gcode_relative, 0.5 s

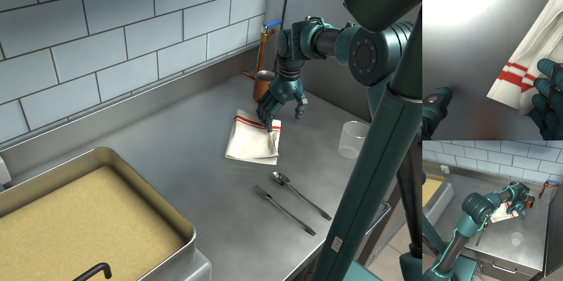R 327 581 30, 3 -1 -100, -91 42 -3, 95, tips 0 -57 145, 35 56 147, 12 56 146, -12 56 147, -35 56 147. Camera -486 67 697, 54 55 -64, 73 -68 4

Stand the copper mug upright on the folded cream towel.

G91 G1 X12.4 Y-5.6 Z40.0 A0.0 B0.0 C0.0 S95.6
